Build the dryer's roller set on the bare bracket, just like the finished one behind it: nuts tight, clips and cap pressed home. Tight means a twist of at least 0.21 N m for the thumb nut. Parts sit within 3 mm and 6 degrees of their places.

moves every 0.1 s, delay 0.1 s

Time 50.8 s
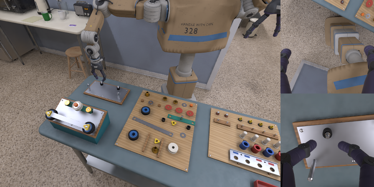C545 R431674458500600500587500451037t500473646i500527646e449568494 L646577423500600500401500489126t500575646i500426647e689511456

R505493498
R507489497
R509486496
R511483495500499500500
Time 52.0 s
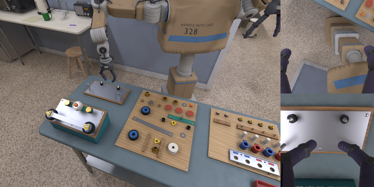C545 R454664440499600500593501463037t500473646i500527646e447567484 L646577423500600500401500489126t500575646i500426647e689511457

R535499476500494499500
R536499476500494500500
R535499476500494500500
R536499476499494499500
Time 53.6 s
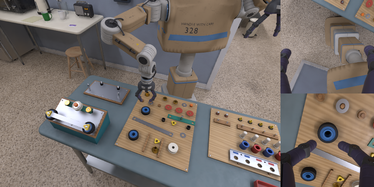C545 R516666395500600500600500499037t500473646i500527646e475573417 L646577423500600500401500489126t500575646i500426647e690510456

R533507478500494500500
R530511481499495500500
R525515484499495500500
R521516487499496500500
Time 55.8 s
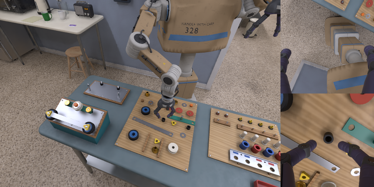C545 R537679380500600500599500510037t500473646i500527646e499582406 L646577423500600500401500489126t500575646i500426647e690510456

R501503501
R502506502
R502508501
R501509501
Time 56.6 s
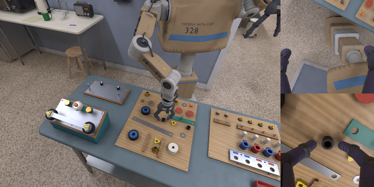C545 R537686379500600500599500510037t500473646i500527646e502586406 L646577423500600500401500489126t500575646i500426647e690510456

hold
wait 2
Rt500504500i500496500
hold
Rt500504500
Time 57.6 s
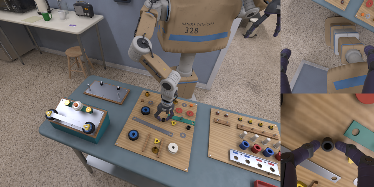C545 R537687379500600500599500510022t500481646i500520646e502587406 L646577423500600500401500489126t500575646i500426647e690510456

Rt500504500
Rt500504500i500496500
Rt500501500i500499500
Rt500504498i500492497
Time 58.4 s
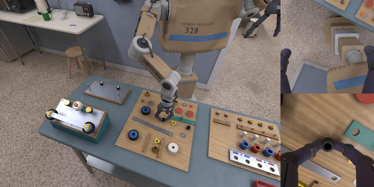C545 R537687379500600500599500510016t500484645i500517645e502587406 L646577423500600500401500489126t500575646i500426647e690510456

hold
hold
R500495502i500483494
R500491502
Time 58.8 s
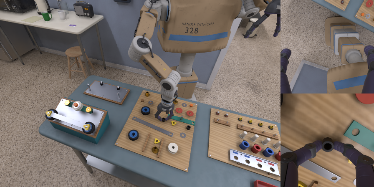C545 R537686380500600500599500510016t500485645i500517646e502586406 L646577423500600500401500489126t500575646i500426647e690510456

R500485501
R499480502
R494476505500502500500
R488475509500504500500
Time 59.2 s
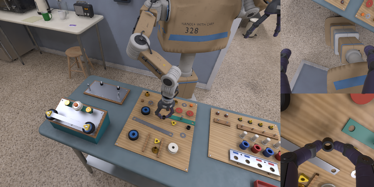C545 R536679380500600499600501509016t500485645i500517646e498582406 L646577423500600500401500489126t500575646i500426647e690510456

R481474512500506500500
R475476515501508500500
R471479518501509500500
R468482520501509500500e468484514
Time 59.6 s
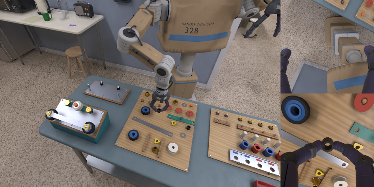C545 R526669386500600499600500498016t500485645i500517646e485577411 L646577423500600500401500489126t500575646i500426647e690510456

R468486520500509500500e470482516 Le497502499
R469489521501509500500
R468490520501509500500
R468492520501509500500
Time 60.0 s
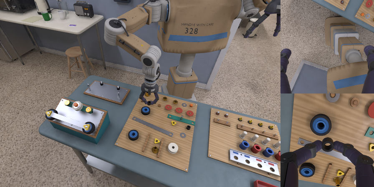C545 R511664395500600499599500484015t500485645i500517646e471571420 L646577423500600500401500489126t500575646i500426647e689511456

R468493521500509500500
R467496522500509500500
R467499521501509500500
R466500520501509501500
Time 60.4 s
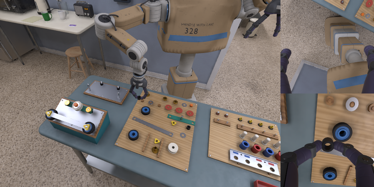C545 R495662405500600500595500469015t500485645i500517646e459571434 L646577423500600500401500489126t500575646i500426647e689511456

R467501520500509501500
R468501520500509500500
R468501521501508500500
R468502521500508501500
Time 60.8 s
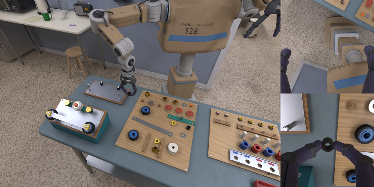C545 R480664414500600500590500457015t500485645i500517646e451571449 L646577423500600500401500489126t500575646i500426647e689511456

R470502520500507501500
R474503518500505500500
R479504514
R483504512
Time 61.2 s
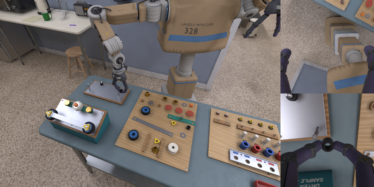C545 R470666420500600500587500451015t500485645i500517646e447570461 L646577423500600500401500489126t500575646i500426647e689511456

R488503508500500501500
R493502505
R497500503
hold
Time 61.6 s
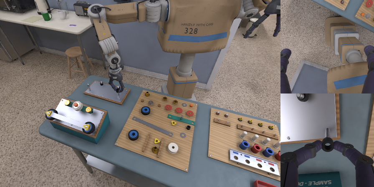C545 R466667422500600500587500451015t500485645i500517646e447570464 L646577423500600500401500489126t500575646i500426647e689511456

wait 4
R502498501
hold
hold
hold
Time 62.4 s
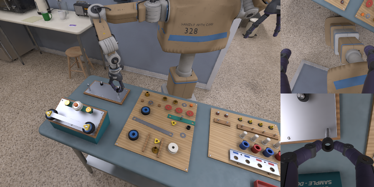C545 R466667422500600500587500451015t500485645i500517646e447570464 L646577423500600500401500489126t500575646i500426647e689511456

R501500502
R502502502
R502503503
R502503502
R502503502
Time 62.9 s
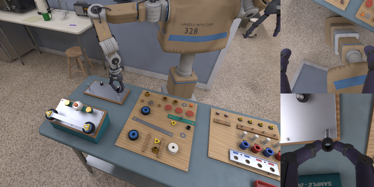C545 R467669423500600500587500451015t500485645i500517646e447571463 L646577423500600500401500489126t500575646i500426647e689511456

R501504502
R501504501
R501504501t500511496i500482493
R501504502
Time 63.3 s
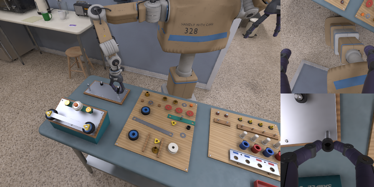C545 R467671423499600500587500451015t500485645i500517646e447571462 L646577423500600500401500489126t500575646i500426647e689511456

R501504501
R502503502
R502504502
R502505502
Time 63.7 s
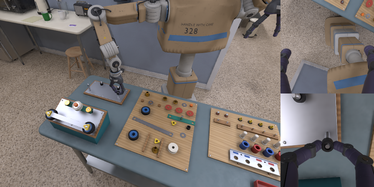C545 R467673423499600500587500451015t500484645i500516646e447571461 L646577423500600500401500489126t500575646i500426647e689511456

R501505502
R501504502
R501504502
R501504502
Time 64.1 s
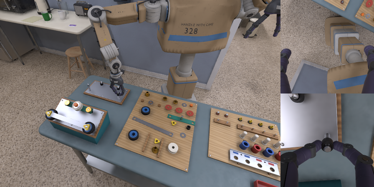C545 R467676423499600500587500451015t500484646i500516646e448572460 L646577423500600500401500489126t500575646i500426647e690511456

R501505501
R501505501
R501504501
R501503501
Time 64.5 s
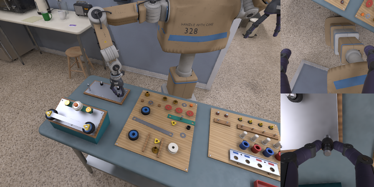C545 R467679423500600500587500451015t500484646i500516646e448573459 L646577423500600500401500489126t500575646i500426647e689511456

R501504501
R501504502
R501503502
R501503502
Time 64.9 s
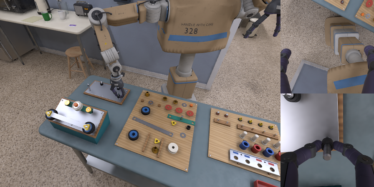C545 R467681423499600500587500451015t500484646i500516646e448573458 L646577423500600500401500489126t500575646i500426647e689511456

R501504501
R502504501
R502504502
R501504502
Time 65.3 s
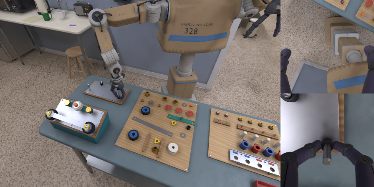C545 R467684423499600500587500451015t500484646i500516646e449574456 L646577423500600500401500489126t500575646i500426647e689511456

R501504501
R501502501
R501500501
R501498501
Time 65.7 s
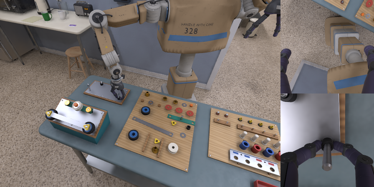C545 R467685423499600500587501451015t500484646i500516646e449575455 L646577423500600500401500489126t500575646i500426647e689511456

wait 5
Rt500509497i500488496
Rt500503499i500496499
Rt500499500i500501500
Rt500497500i500503500
Rt500494500i500505500
Rt500490500i500510500
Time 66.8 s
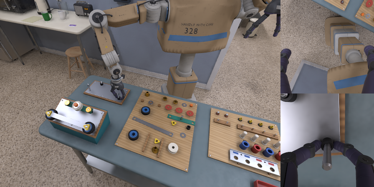C545 R467685423500600500587500451020t500481646i500518646e449575455 L646577423500600500401500489126t500575646i500426647e689511456

R501499501t500492500i500508500
Rt500496500i500505500
R501497501
R501492501i500501501
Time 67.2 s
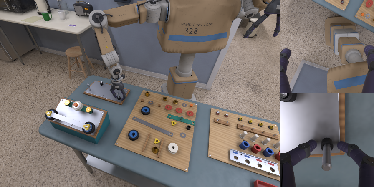C545 R467685423500600500587500451036t500473646i500526646e449575455 L646577423500600500401500489126t500575646i500426647e689511456

R501486501
R500480501
R500476501
R500475502
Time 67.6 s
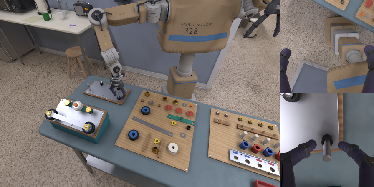C545 R467678422500600500587500451037t500473646i500527647e448572460 L646577423500600500401500489126t500575646i500426647e689511456

R501477502
R501481501
R501484500
hold
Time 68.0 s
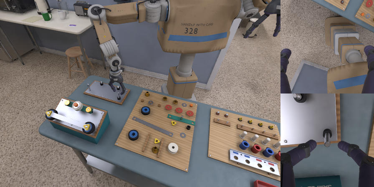C545 R467670423500600500587500451037t500473646i500527647e447570463 L646577423500600500401500489126t500575646i500426647e689511456

R501497501
hold
hold
R504496500
R507494498
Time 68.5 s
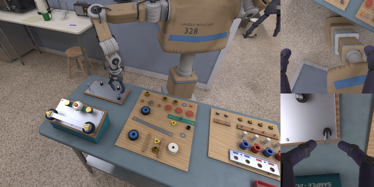C545 R467668422500600500587500451037t500473646i500527647e447570463 L646577423500600500401500489126t500575646i500426647e689511456

R510492496
R513490495
R519490492500498500500
R524492490500495500500
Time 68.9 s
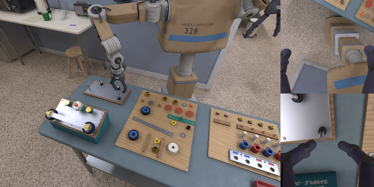C545 R473665420500600500588500452037t500473646i500527647e448571459 L646577423500600500401500489126t500575646i500426647e689511456

R529495486500494500500
R534498484500493500500
R536499483500492500500
R537498482500492500500
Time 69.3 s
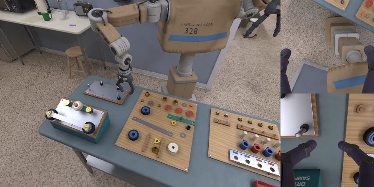C545 R487664412499600500593501462037t500473646i500527647e453572445 L646577423500600500401500489126t500575646i500426647e689511456

R538499481500492499500e521501462
R537500482500491499500
R538499482500491500500
R538498482500492500500e530496465
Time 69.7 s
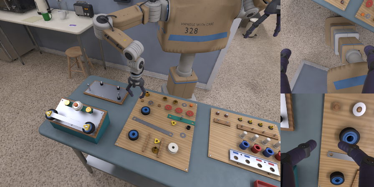C545 R503664403500600500597500475037t500473646i500527647e463573429 L646577423500600500401500489126t500575646i500426647e690510456

R538498481499491500500 Le498501500
R537500481499491500500e532498470
R538500482500492500500
R539497481499492500500
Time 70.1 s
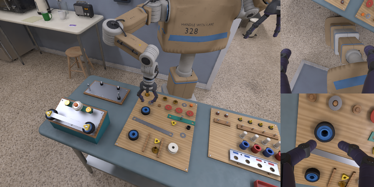C545 R519665394500600500599501487037t500473646i500527647e477572415 L646577423500600500401500489126t500575646i500426647e689511457

R537499483500492500500
R536500482500492499500
R537500481499491499500
R536500482499491500500
